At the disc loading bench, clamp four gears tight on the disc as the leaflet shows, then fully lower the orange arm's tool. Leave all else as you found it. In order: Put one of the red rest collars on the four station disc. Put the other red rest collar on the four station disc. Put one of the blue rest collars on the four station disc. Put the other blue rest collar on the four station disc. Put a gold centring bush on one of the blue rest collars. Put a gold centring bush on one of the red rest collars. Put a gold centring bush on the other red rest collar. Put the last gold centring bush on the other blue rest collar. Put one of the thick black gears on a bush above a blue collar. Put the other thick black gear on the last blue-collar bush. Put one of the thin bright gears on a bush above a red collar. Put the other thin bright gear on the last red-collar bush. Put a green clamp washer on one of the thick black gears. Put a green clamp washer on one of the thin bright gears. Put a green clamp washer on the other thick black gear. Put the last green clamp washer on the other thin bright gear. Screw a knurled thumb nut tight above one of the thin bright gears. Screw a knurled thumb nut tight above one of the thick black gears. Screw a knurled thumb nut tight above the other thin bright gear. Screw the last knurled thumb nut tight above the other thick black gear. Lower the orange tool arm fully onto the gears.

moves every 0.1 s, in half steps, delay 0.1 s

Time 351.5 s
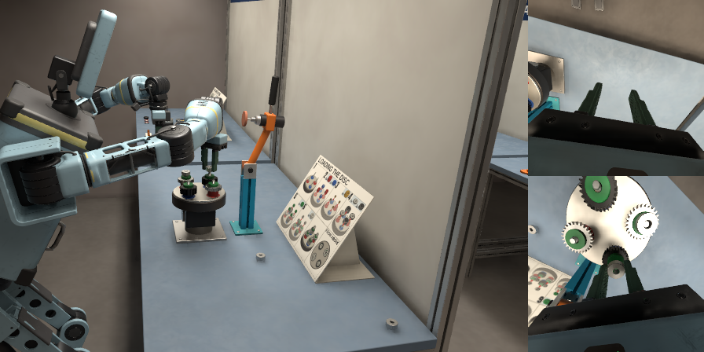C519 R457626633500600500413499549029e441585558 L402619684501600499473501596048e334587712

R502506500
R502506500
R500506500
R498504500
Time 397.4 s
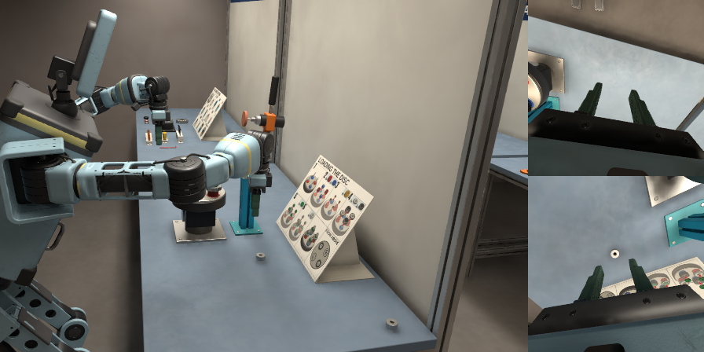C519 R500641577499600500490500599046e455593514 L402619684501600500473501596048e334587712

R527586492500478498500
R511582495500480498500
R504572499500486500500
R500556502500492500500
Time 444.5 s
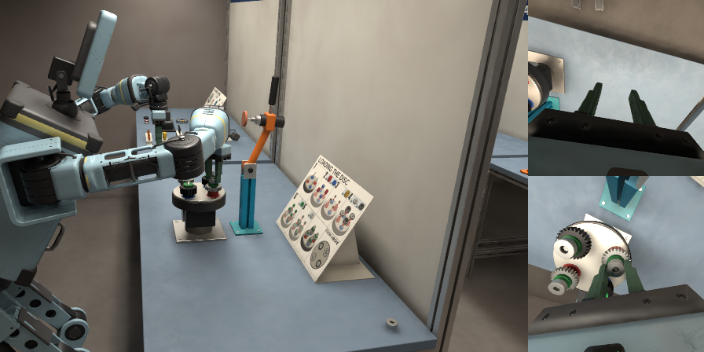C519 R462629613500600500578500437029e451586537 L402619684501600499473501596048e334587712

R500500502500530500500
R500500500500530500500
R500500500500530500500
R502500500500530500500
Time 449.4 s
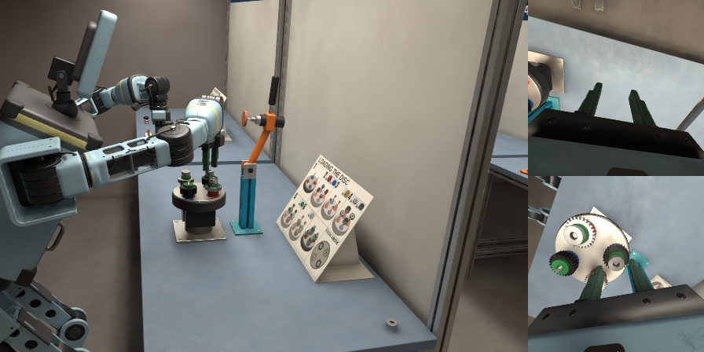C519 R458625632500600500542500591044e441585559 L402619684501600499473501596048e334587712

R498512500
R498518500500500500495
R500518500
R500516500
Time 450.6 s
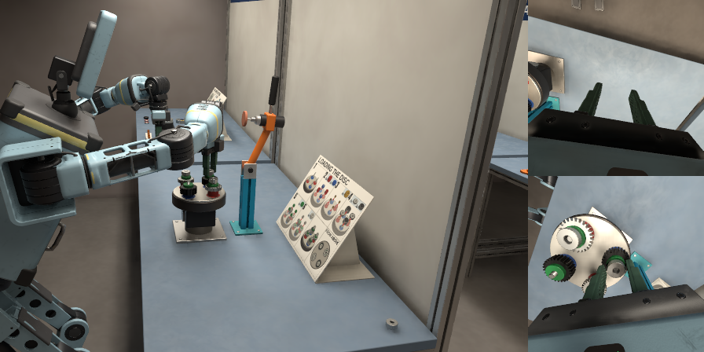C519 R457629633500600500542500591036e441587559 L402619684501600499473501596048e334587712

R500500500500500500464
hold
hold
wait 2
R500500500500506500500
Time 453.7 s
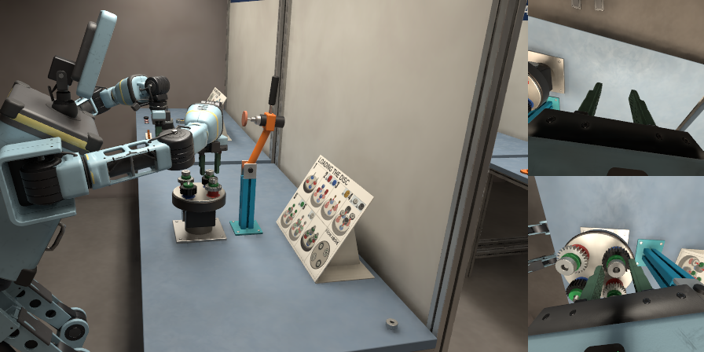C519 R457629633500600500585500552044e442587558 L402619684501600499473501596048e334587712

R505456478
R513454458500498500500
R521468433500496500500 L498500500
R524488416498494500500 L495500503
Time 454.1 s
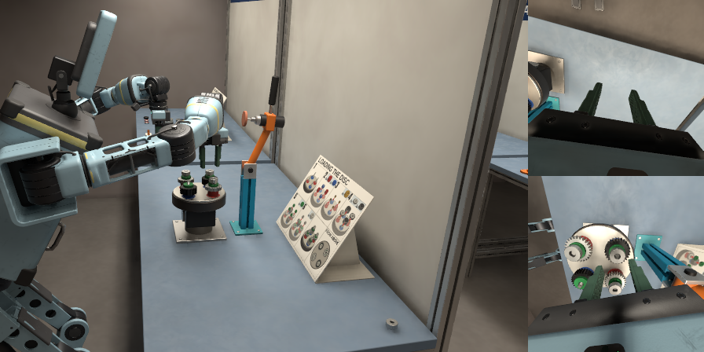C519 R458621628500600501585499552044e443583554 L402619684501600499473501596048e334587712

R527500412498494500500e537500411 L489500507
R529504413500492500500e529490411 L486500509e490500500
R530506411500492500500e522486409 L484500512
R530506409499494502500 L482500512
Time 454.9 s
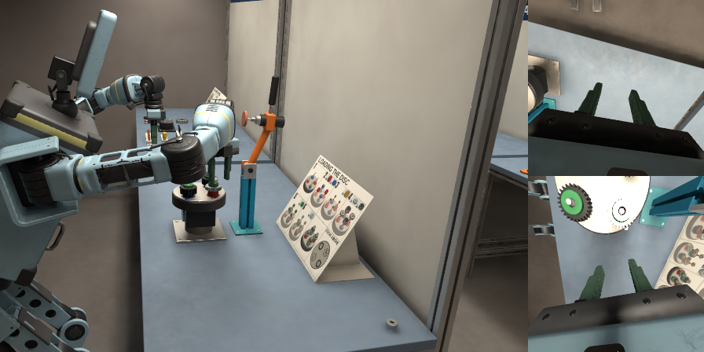C519 R470621590501600500580499560044e453583516 L396619688501600499473501596048e327589713

R529514413498494500500 L482500512
R529516411500494500504e492510422 L483500514
R529518411500492500500 L483498514
R529520411500492500500 L482498512
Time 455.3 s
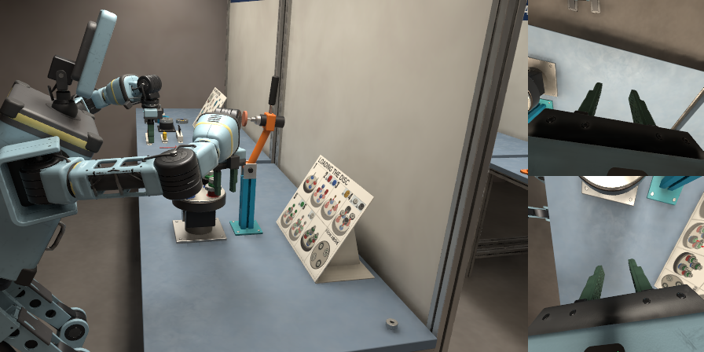C519 R476624571500600500577500564048e453586499 L393619691501600499473501596048e323590713

R527520412498494500500 L482500512
R526518410498494500500 L482500512
R527518412500494500500 L482500512
R529518413500494500503 L482500512
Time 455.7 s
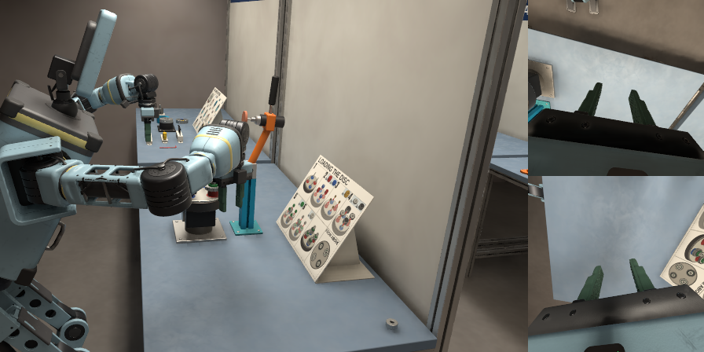C519 R482628552500600500573500568048e449589484 L389618694501600499473501596048e319590713

R529518415500494500500 L482500512
R527518414498494500495 L483502514
R527518414498494500500e472504451 L485500514
R527518414500494500500 L484500512
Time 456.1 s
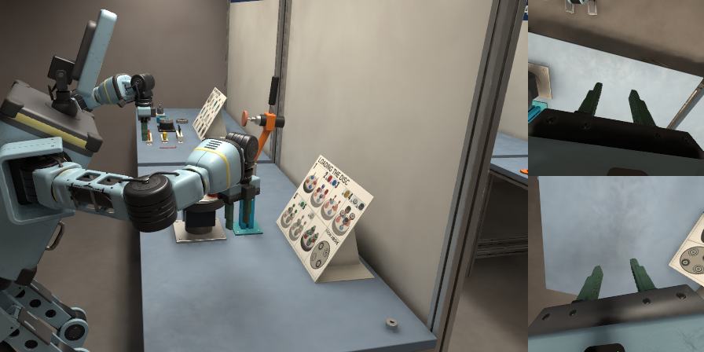C519 R488632533500600500570500572046e443593472 L385619697501600499473501596048e315591713

R525516412500494500500 L482498510
R524516410500492500500 L484498510
R527518412500492500500 L486500511
R529518415498494500500 L488502509
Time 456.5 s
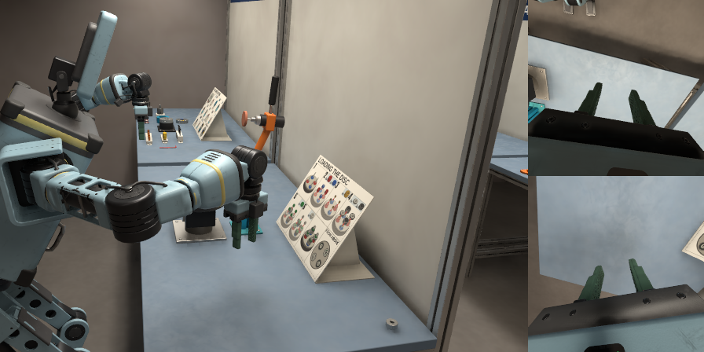C519 R493636513500600500566500575046e437594462 L382618699501600499473501596048e311593713

R531518415498494500500 L492502508
R529516415500494500500 L493500506
R529516413500494498500
R527518412500494498500e486498485
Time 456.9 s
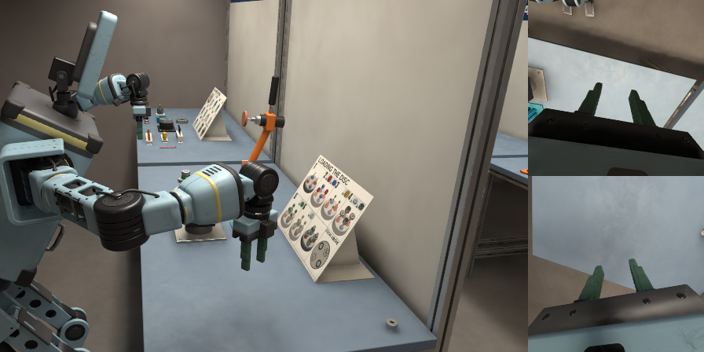C519 R499640495500600500562500578046e433596457 L380619701501600499473501596048e309593712

R527522412500494500500
R527528416500494500500
R522548429498494500500
R518560446498494499500
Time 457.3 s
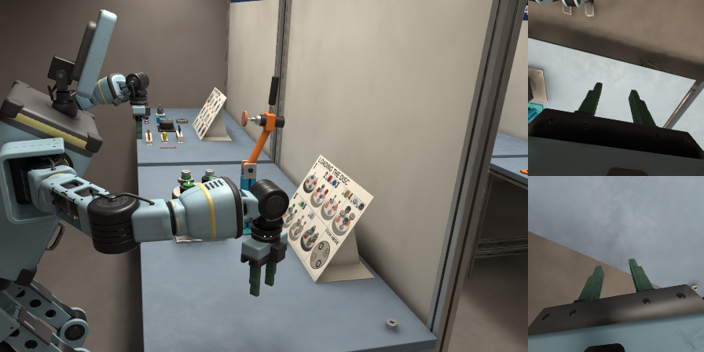C519 R505645476500600500558500581046e431597455 L379619701501600499473501596048e309593712

R511566467
R505562485500498498500
R501550496
R502536500
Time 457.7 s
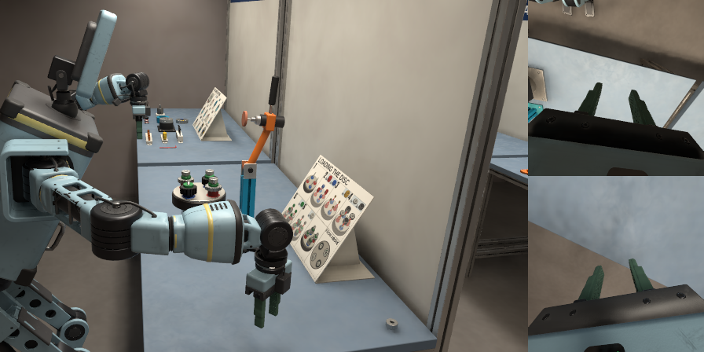C519 R507658468500600500556500583046e431601456 L379618701501600499473501596048e309593712

R502518501
R500506502
hold
hold
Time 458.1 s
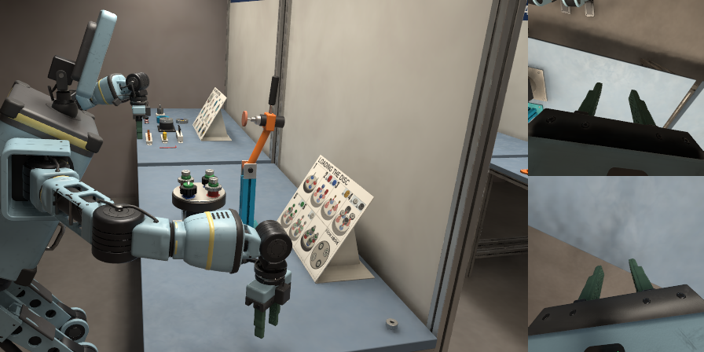C519 R508663468500600499556500583046e431602456 L380618701501600499473501596048e309593712

hold
B500498502
B501494504
B501490508
B502487511
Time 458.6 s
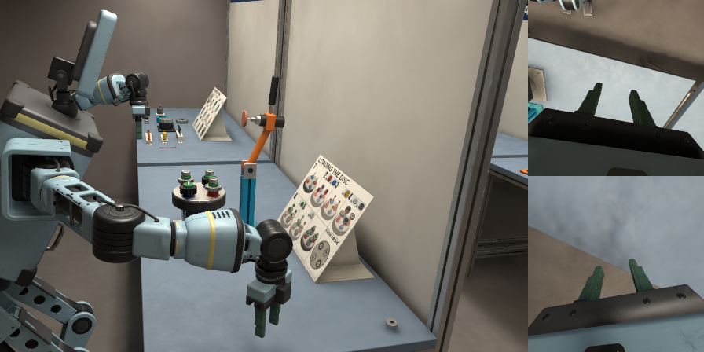C519 R508663468501600499555500583046e432602456 L379619701501600499473501596048e308593711

B502483514
B503479517
B503476519
B504473522
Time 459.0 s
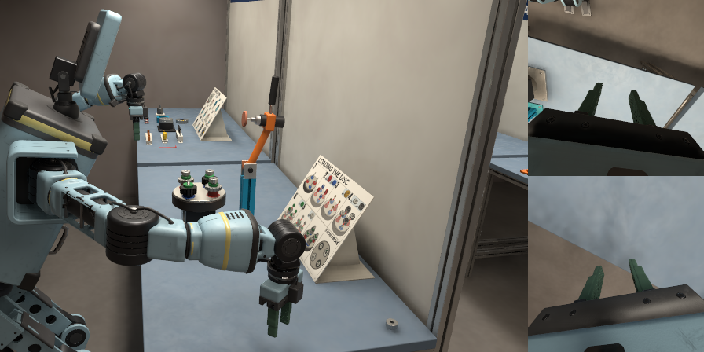C519 R516663469501600499552500586046e440602454 L377619697501600499469501595048e306593704

B504470524
B504468526
B505466527
B505464529
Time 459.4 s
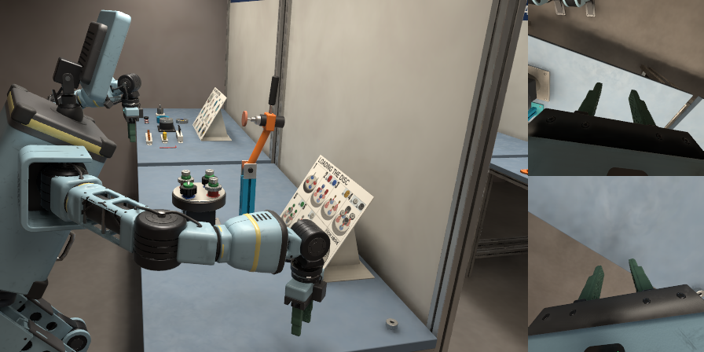C519 R529663472501600500546500589046e455602451 L375619688501600499462501593048e303593691

B506462531
B506462531
B506462531
B505462531
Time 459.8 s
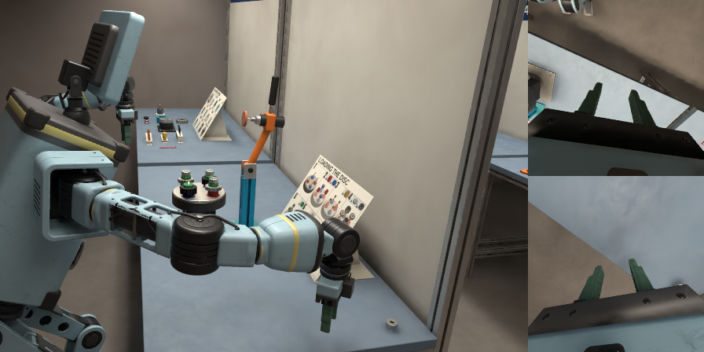C519 R546663476501600500537500593046e473602449 L372618678501600500454501589048e300593674

B505462532
B505462531
B505464529
B505466527
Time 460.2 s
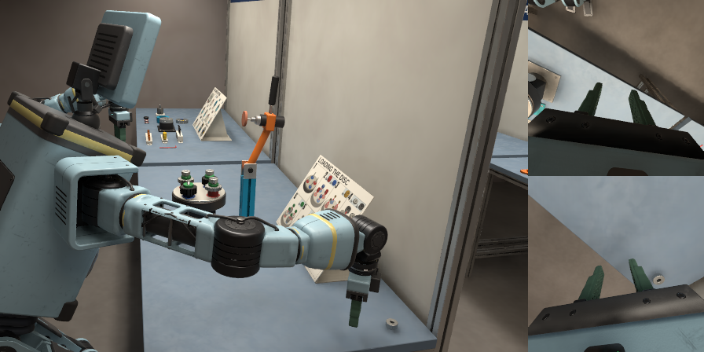C519 R562663483501600500528500596046e493602448 L370618667501600500446501584048e299593657

B505467527
B504469525
B504473522
B503476520
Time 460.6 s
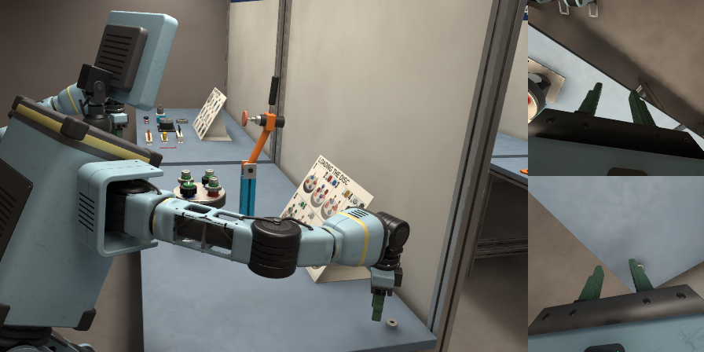C519 R576663489501600500521500598046e509602450 L369618658501600500439501579048e299593641

B503479517
B502482515
B502486511
B501489508
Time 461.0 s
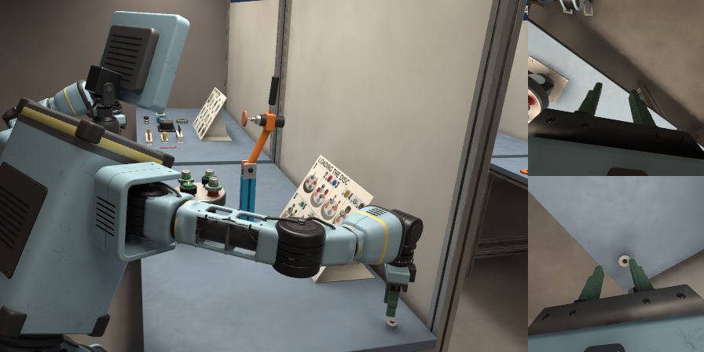C519 R584663494501600500515500599046e520602451 L369618651501600500435501576048e300593632

B501493505
hold
hold
hold
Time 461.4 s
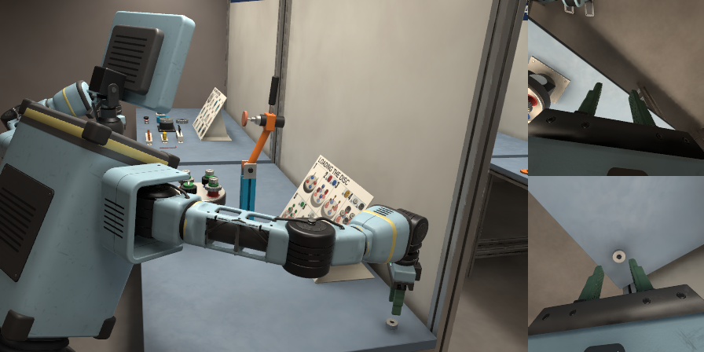C519 R587663496501600500514500599046e524602452 L370618649501600500434501575048e301593628

hold
hold
R502508501
R503516503500500500503
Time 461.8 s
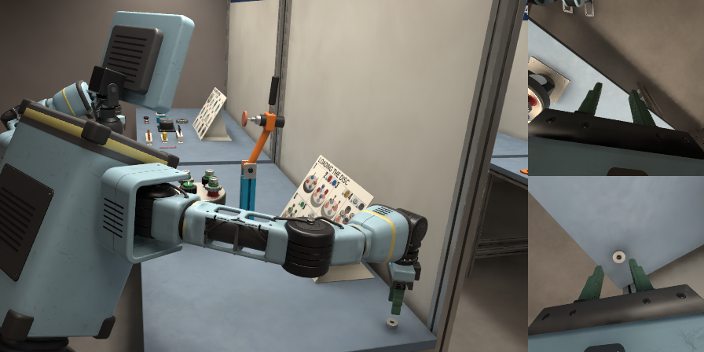C519 R587663496501600500514500599046e524602452 L370618649501600500434501575048e301593628

R501524504
R501532504500500500495
R501538504
R501540504
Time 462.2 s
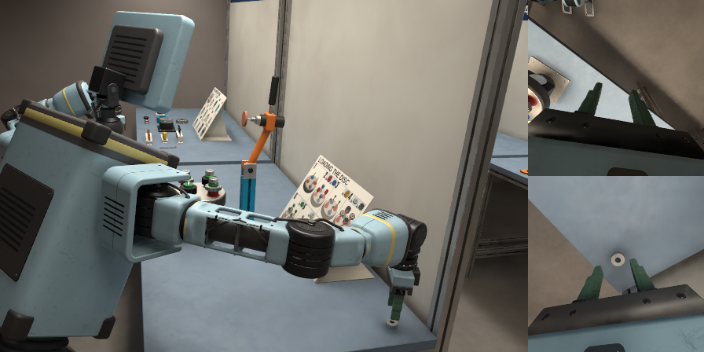C519 R587668497501600500514500599044e524604453 L370618649501600500434501575048e301593628

R501536504
R500530502500500502500
R502520500
R502514500
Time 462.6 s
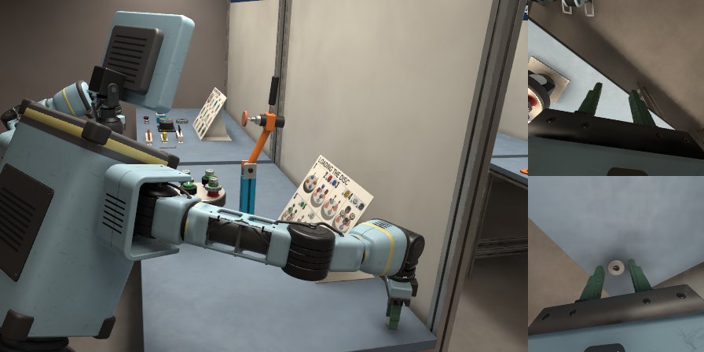C519 R587676497500600500514500599043e524606455 L370618649501600500434501575048e301593628

R500508500
hold
hold
hold
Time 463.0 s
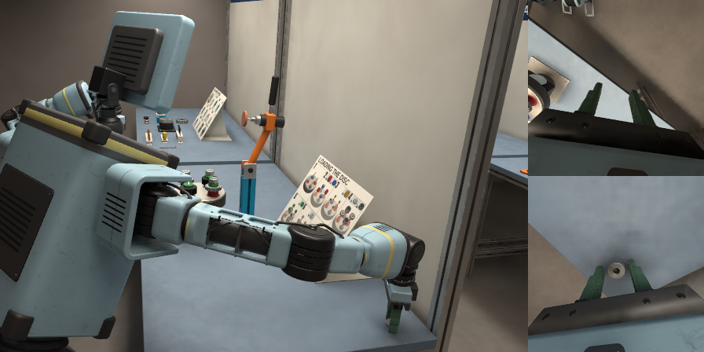C519 R588678497500600500514500599043e524607456 L370618649501600500434501575048e301593628

R500500500500500500492
hold
hold
hold
R500500500500500500465
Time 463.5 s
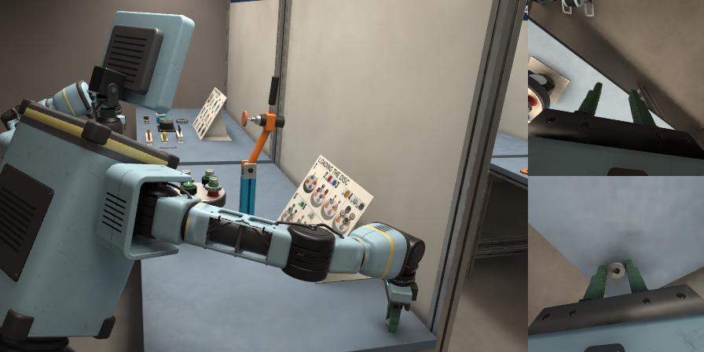C519 R588678497500600500514500599035e524607456 L370618649501600500434501575048e301593628

hold
hold
hold
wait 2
R500484500
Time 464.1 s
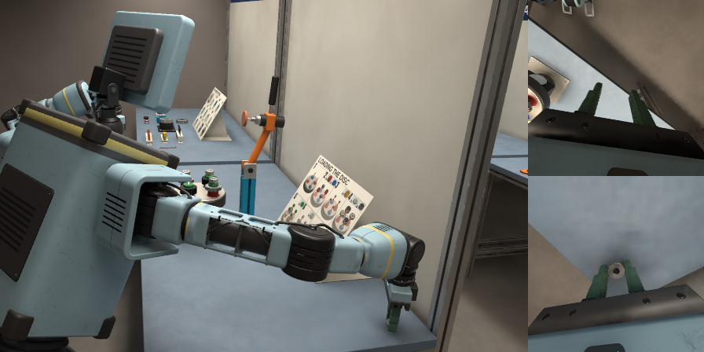C519 R588678497500600500514500599029e524607456 L370618649501600500434501575048e301593628

R500466500
R497448503
R491438506
R479432517
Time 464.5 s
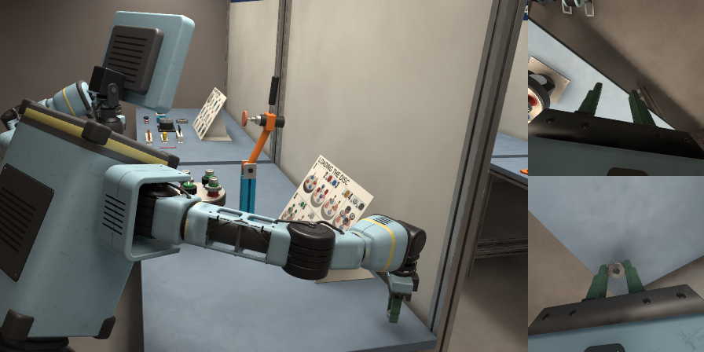C519 R587670497500600500514500599029e524605454 L370618649501600500434501575048e301593628

R466436529500498500500
R453444538500490500500
R442454542500480500500
R435464548500472502500
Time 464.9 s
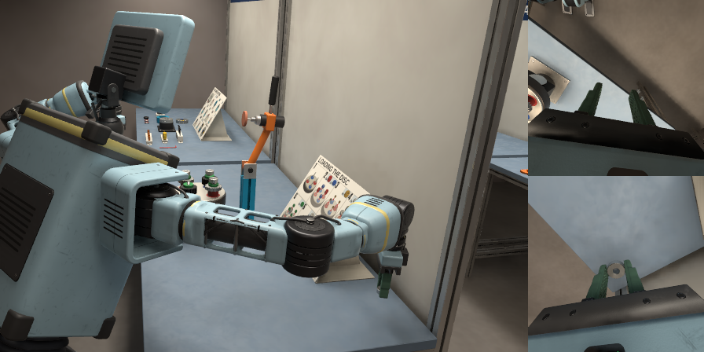C519 R579657504501600500509500600029e523601451 L370618649501600500434501575048e301593628

R430472551500468502500
R428476554500466502500e500488502
R430474551500464500500
R432474551500464500500
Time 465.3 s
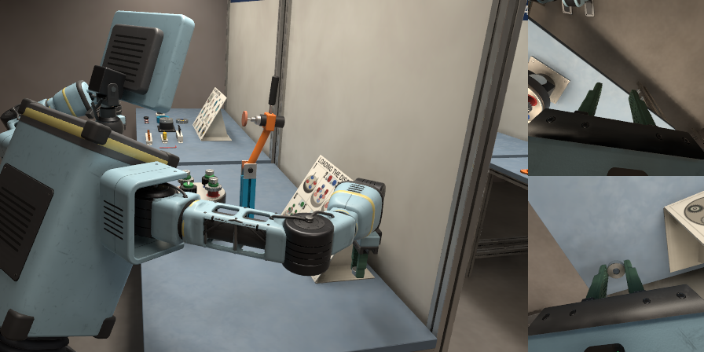C519 R564650515500600500485500599029e523599450 L370618649501600500434501575048e301593628

R433476548500464502500
R433474548500464502500
R432476551500464500500
R430476551500464500500
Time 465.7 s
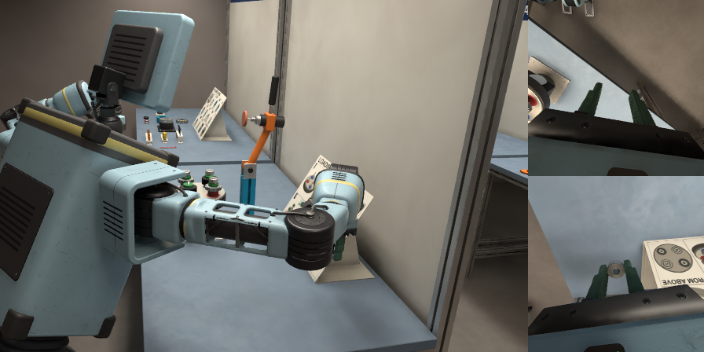C519 R550645526500600501458500591029e524598453 L370619649501600500434501575048e301592628

R430478551500466500500e509488537
R430478551500466500500 Le500504502
R431478549500464502500
R431480549499464502500e509488545
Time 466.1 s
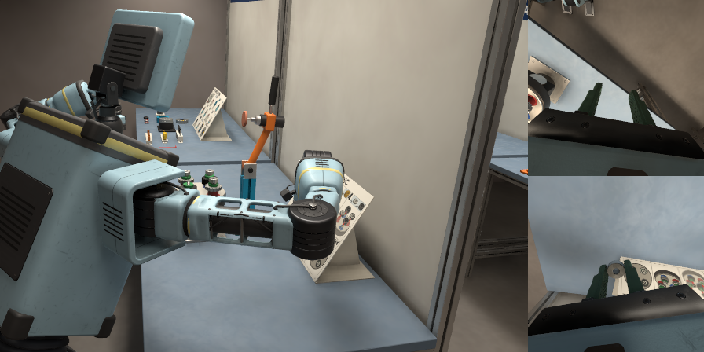C519 R534640537501600500436500577029e526596460 L370619649501600500434501575048e301592628

R434474550500466500500
R434476550500466500500
R434476552500464500500
R434478552500464500500
